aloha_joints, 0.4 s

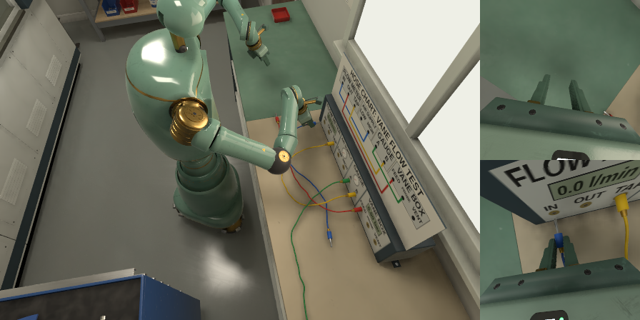R joints 68 22 -76 100 67 -105 105, 554 -69 878, 50 0 -86, -1 -100 0, 14. L joints 114 64 -113 140 94 -101 135, 413 282 969, 38 18 -91, 42 -91 0, 38. Torso joints 305. Base. Camera 200 -803 1813, 1 54 -84, 99 -14 -8
[1.987, 1.116, -1.977, 2.444, 1.634, -1.765, 2.355, 0.35, 1.195, 0.392, -1.320, 1.739, 1.173, -1.829, 1.828, 0.13, 0.305, 0.000, 0.000, 0.000]

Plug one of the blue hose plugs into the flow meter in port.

[1.987, 1.117, -1.977, 2.443, 1.633, -1.765, 2.355, 0.35, 1.201, 0.382, -1.314, 1.701, 1.166, -1.802, 1.794, 0.00, 0.305, 0.000, 0.000, 0.000]
